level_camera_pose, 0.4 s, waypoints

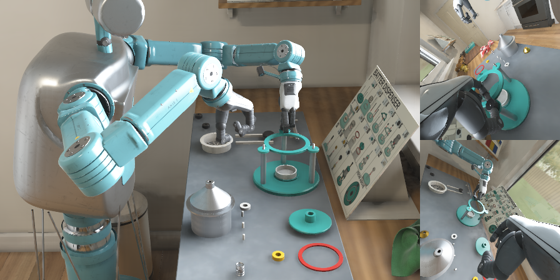R 40 592 1182, 0 100 0, 78 0 62, 13, tips 17 27 106, 17 67 108, 6 43 74. L 198 738 1529, 0 100 0, 0 0 100, 9, tips 22 -30 107, 21 -64 108, 6 -44 63. Base. Camera 865, -1 45 89, 100 3 0
R510648545500600500578500562013t500500500i500500500m500500500 L550684632500600500500500600009t500500500i500500500m500500500 B500500500

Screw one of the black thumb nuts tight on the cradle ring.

L549684632500600501481499598010t500501500i500499500
